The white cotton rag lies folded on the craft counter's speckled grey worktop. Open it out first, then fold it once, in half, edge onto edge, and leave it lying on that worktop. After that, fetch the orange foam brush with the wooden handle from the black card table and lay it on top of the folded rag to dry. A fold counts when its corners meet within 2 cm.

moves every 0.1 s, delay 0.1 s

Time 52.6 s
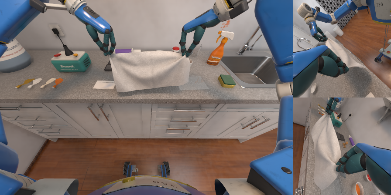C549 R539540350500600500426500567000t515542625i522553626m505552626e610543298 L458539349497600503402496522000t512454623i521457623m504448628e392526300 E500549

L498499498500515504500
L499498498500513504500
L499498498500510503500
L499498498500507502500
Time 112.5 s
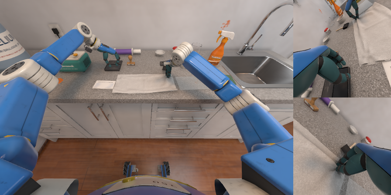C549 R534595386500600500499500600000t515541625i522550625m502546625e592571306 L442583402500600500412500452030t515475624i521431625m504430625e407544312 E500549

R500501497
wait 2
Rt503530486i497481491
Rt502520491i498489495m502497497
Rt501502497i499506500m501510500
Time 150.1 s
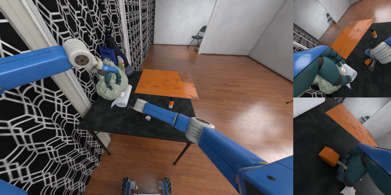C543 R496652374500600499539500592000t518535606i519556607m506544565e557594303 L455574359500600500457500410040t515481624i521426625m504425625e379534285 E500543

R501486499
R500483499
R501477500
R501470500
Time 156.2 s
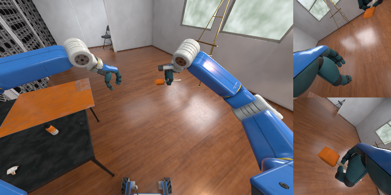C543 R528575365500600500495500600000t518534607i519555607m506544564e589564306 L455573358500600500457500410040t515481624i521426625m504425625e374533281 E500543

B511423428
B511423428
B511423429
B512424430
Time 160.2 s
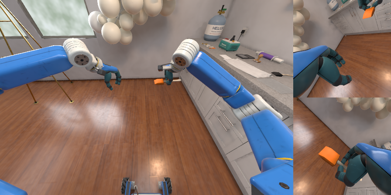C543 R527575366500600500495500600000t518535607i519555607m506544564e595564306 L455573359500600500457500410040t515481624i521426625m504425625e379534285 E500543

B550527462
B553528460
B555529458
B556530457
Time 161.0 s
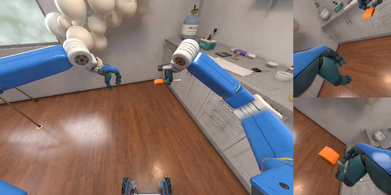C543 R527575366501600500495500600000t518535607i519555607m506544564e595564304 L455573359500600500457500410040t515481624i521426625m504425625e380534280 E500543

B564534451
B567535450
B568535448
B568535448
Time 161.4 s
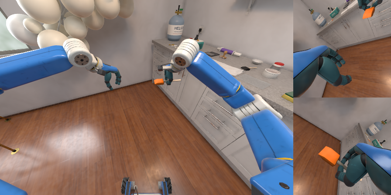C543 R528575366501600500495500600000t518535607i519555607m506544564e595564306 L455573359500600500457500410040t515481624i521426625m504425625e379534285 E500543

B569536447
B570537447
B570537446
B571537446
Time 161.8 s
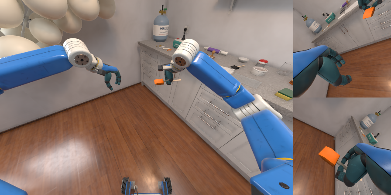C543 R528575366501600500495500600000t518535607i519555607m506544564e595564306 L455573359500600500457500410040t515481624i521426625m504425625e379534285 E500543

B572537446
B572537446
B571537446
B572537445
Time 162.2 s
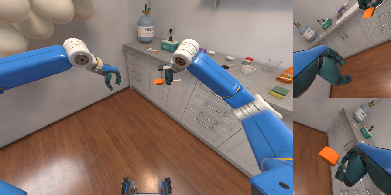C543 R528575366501600500495500600000t518535607i519555607m506544564e595564306 L455573359500600500457500410040t515481624i521426625m504425625e379534286 E500543

B570536446
B569536447
B569536447
B569536448
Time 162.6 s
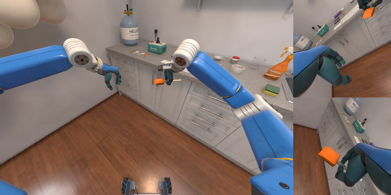C543 R528575366501600500495500600000t518535607i519555607m506544564e595564306 L455573359500600500457500410040t515481624i521426625m504425625e380534285 E500543

B568535448
B566534450
B565534451
B563533452
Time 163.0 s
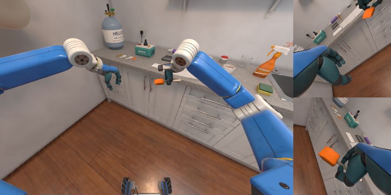C543 R528575366501600500495500600000t518535607i519555607m506544564e596564304 L455573359500600500457500410040t515481624i521426625m504425625e380534280 E500543

B562533452
B560532454
B558531455
B556530457
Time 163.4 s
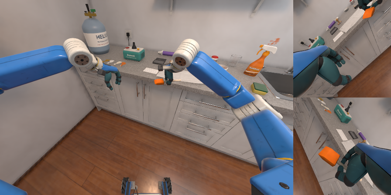C543 R528575366501600500495500600000t518535607i519555607m506544564e595564306 L455573359500600500457500410040t515481624i521426625m504425625e380534285 E500543

B554528459
B552527461
B549526462
B546526464
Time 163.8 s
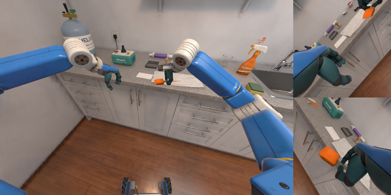C543 R528575366501600500495500600000t518535607i519555607m506544564e595564305 L455573358500600500457500410040t515481624i521426625m504425625e380533285 E500543

B544525466
B542523468
B540521470
B536519472
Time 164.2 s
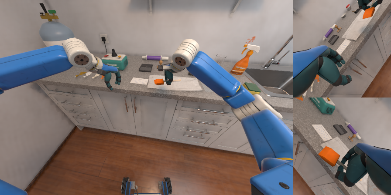C543 R528575366501600500495500600000t518535607i519555607m506544564e596564305 L455573358500600500457500410040t515481624i521426625m504425625e380533282 E500543

B533518474
B530517477
B527515479
B524513481
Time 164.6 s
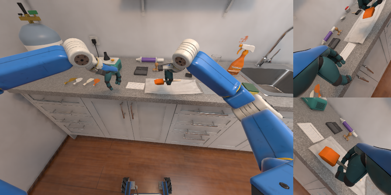C543 R528575366501600500495500600000t518535607i519555607m506544564e595564305 L455573358500600500457500410040t515481624i521426625m504425625e379533285 E500543

B521512484
B518510486
B514508489
B511506491
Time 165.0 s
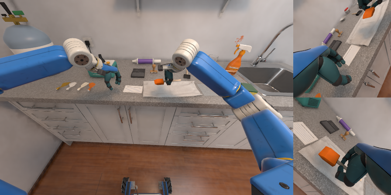C543 R528575365501600500495500600000t518535607i519555607m506544564e595564305 L455573358500600500457500410040t515481624i521426625m504425625e379533285 E500543

B508505494
Rt499504497i500498499 B505503496
hold
hold
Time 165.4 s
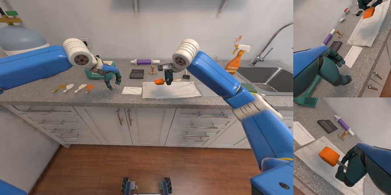C543 R528575366501600500495500600000t517536605i519556608m506544564e595564305 L455573358500600500457500410040t515481624i521426625m504425625e379533285 E500543

hold
R505505505
R508513514
R513521523500501500500
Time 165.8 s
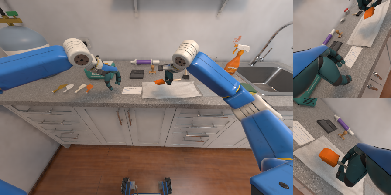C543 R529577369501600500495500600000t517536605i519556608m506544564e595565305 L455573359500600500457500410040t515481624i521426625m504425625e379534285 E500543

R515525527t501502499i501497499
R517527530
R516527528501501501500
R513526523
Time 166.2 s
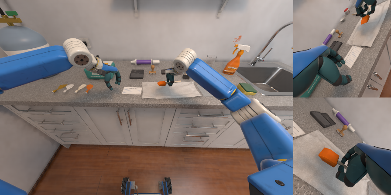C543 R536590382500600500497500600000t517536605i519556608m506544564e595569304 L455573359500600500457500410040t515481624i521426625m504425625e379534285 E500543

R509525515
R505522507
R502519502t500503499i500496498
R500513499
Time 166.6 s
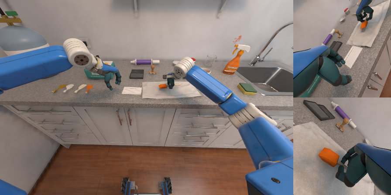C543 R537598385500600500497500600000t517536605i519556608m506544564e595573302 L455573359500600500457500410040t515481624i521426625m504425625e379534285 E500543

R500507498
R500502498
R500501499
hold
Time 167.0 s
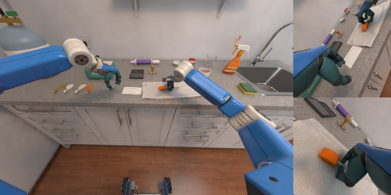C543 R537601385500600501497499600000t517535605i519556608m506544564e595575302 L455573359500600500457500410040t515481624i521426625m504425625e379534285 E500543

hold
hold
R500499499499501500500t500502500i500498499
Rt501500500i500499500
Rt500498500i500502500
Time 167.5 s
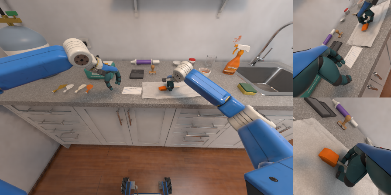C543 R537601385500600500497500600000t517535606i519556608m506544564e595575302 L455573359500600500457500410040t515481624i521426625m504425625e379534285 E500543

Rt500496500i500504499
Rt499489500i499512499m500500503
R501497499t499492500i498512500m500499506
R501493499t500495500i499507500m500499507
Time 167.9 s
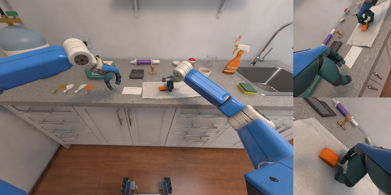C543 R537601385500600500497500600012t517527606i518564607m506544566e595574302 L455573359500600500457500410040t515481624i521426625m504425625e379534285 E500543

R500487499m500500506
R500476499
R501465498m500500502
R508457492
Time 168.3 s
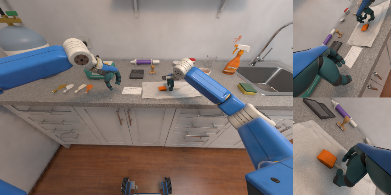C543 R537594385500600500497500600016t517525606i517568607m506544573e594571304 L455573359500600500457500410040t515481624i521426625m504425625e379534285 E500543

R517455484m500500501e514478498
R528458475
R535465469
R539473465
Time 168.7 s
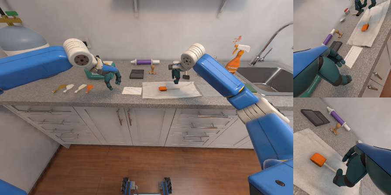C543 R545578378500600500497500600016t517525606i517568607m506543574e604564300 L455574359500600500457500410040t515481624i521426625m504425625e379534285 E500543

R539479466
R532485471
R523491479
R512496489
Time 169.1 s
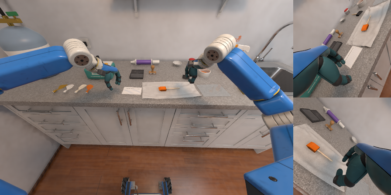C543 R559570365500600500497500600016t517525606i517568607m506544574e614561290 L455573359500600500457500410040t515481624i521426625m504425625e379534285 E500543

R504498496
hold
hold
hold
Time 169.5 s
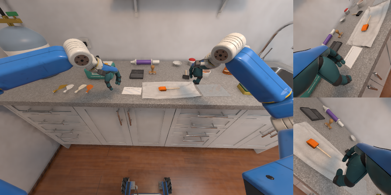C543 R561570364500600500497500600016t517525606i517568607m506544574e615561289 L455574359500600500457500410040t515481624i521426625m504425625e379534285 E500543

hold
hold
hold
hold
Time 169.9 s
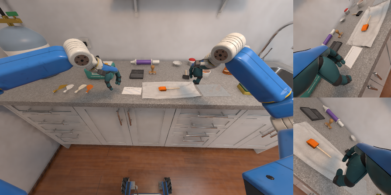C543 R561570364500600500497500600016t517525606i517568607m506544574e615561289 L455573359500600500457500410040t515481624i521426625m504425625e379534285 E500543

hold
hold
hold
hold
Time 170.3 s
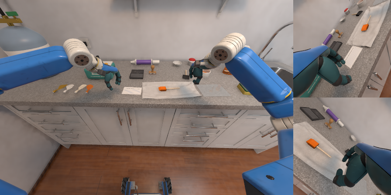C543 R561570364500600500497500600016t517525606i517568607m506544574e615561289 L455574359500600500457500410040t515481624i521426625m504425625e379534285 E500543

done
